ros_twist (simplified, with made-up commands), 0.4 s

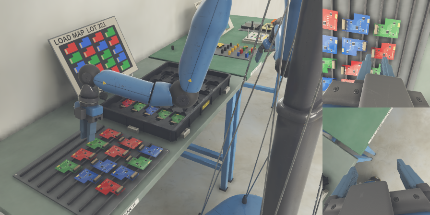R 341 -474 114, 39 -20 -90, -45 -89 0, 94. L 353 556 101, -7 25 -97, 96 28 0, 25. Base. Camera -512 865 729, 69 -51 -51, -62 -79 -4

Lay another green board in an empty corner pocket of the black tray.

right_twist: {linear: {x: 0.000, y: 0.000, z: 0.000}, angular: {x: 0.00, y: 0.00, z: 0.00}}
right_gripper: {position: 0.094}
left_twist: {linear: {x: 0.000, y: -0.001, z: 0.000}, angular: {x: 0.00, y: 0.00, z: 0.00}}
left_gripper: {position: 0.025}
cmd_vel: {linear: {x: 0.028, y: -0.159}, angular: {z: 0.001}}
